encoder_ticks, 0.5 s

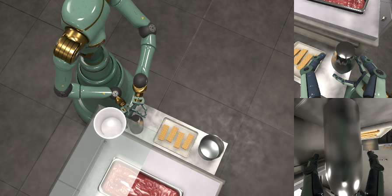R joints -8 25 -25 103 -47 -54 -8, 370 -233 89, 81 -40 -44, 44 90 0, 83, tips 0 -50 96, 0 49 97. L joints 57 1 -83 78 -135 35 -80, 383 -224 189, 26 -75 -60, -94 -33 0, 63, tips 0 37 97, 0 -37 97. Torso joints 413. Camera 622 -615 1827, -14 28 -95, 90 45 0
1958,2331,1764,3216,1510,1431,1954,83,0,-50,96,0,49,97,2695,2055,1098,2939,513,2450,1139,63,0,37,97,0,-37,97,413

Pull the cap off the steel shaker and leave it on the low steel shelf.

1985,2332,1768,3185,1526,1447,1950,83,0,-49,96,0,49,97,2695,2015,1088,2865,536,2417,1110,63,0,37,97,0,-38,97,413
